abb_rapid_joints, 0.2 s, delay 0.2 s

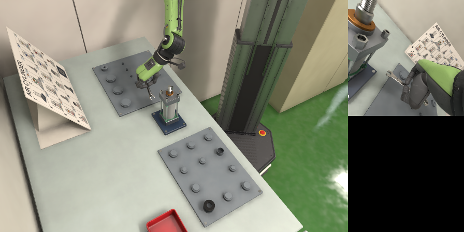R joints -30 47 96 -61 77, 262 -520 75, -17 -13 -98, 57 -82 1, 0, tips 18 36 106, 19 55 108, 6 45 64, -10 42 58. Torso joints 945. Base. Camera 1076 -363 881, -64 -3 -77, -8 100 3
MoveAbsJ [-30.2,46.5,95.7,-61.0,76.9], vmax, fine, tool0;
g_MoveTo 0.0;
Set_thumb [17.6,35.9,106.2];
Set_index [18.7,54.7,108.0];
Set_middle [6.5,44.6,64.0];
Set_ring [-9.8,42.2,57.7];
Set_torso [944.6];
Set_base [0.0,0.0,0.0];

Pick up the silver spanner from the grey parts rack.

MoveAbsJ [-30.4,44.4,88.6,-49.9,81.4], vmax, fine, tool0;
g_MoveTo 0.5;
Set_thumb [17.6,39.1,104.8];
Set_index [19.6,51.4,105.9];
Set_middle [6.5,44.7,64.0];
Set_ring [-9.8,41.4,58.3];
